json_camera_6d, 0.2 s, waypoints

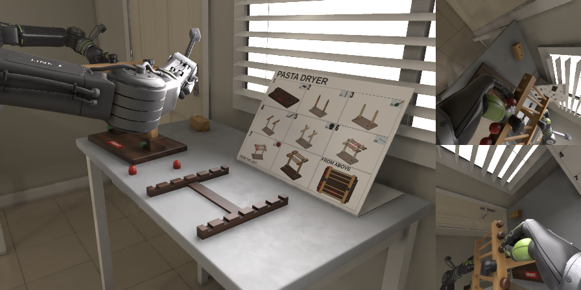R -146 -205 1051, -67 -24 70, 64 30 71, 0, tips 15 46 123, 23 51 126, 5 49 124, -10 43 56, -22 42 51. L -352 -283 1265, 67 26 -69, -36 -70 -61, 13, tips 15 -33 124, 24 -61 125, 6 -61 124, -10 -42 56, -22 -41 51. Base. Camera 401, 0 -95 -33
{"right": {"position": [-0.146, -0.205, 1.051], "rotation": [0.380, -0.924, 0.042, 0.641, 0.296, 0.709], "gripper": 0.000, "thumb": [0.015, 0.046, 0.123], "index": [0.023, 0.051, 0.126], "middle": [0.005, 0.049, 0.124], "ring": [-0.010, 0.043, 0.056], "little": [-0.022, 0.042, 0.051]}, "left": {"position": [-0.352, -0.283, 1.265], "rotation": [0.651, -0.659, 0.377, -0.358, -0.705, -0.613], "gripper": 0.013, "thumb": [0.015, -0.033, 0.124], "index": [0.024, -0.061, 0.125], "middle": [0.006, -0.061, 0.124], "ring": [-0.010, -0.042, 0.056], "little": [-0.022, -0.041, 0.051]}, "base": [0.000, 0.000, 0.000]}

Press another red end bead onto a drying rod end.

{"right": {"position": [-0.148, -0.205, 1.052], "rotation": [0.379, -0.924, 0.043, 0.640, 0.296, 0.709], "gripper": 0.000, "thumb": [0.017, 0.061, 0.116], "index": [0.021, 0.041, 0.121], "middle": [0.005, 0.041, 0.120], "ring": [-0.010, 0.043, 0.056], "little": [-0.021, 0.042, 0.051]}, "left": {"position": [-0.349, -0.282, 1.263], "rotation": [0.651, -0.659, 0.377, -0.359, -0.705, -0.612], "gripper": 0.000, "thumb": [0.017, -0.049, 0.119], "index": [0.022, -0.053, 0.122], "middle": [0.006, -0.053, 0.122], "ring": [-0.010, -0.042, 0.057], "little": [-0.021, -0.041, 0.052]}, "base": [0.000, 0.000, 0.000]}
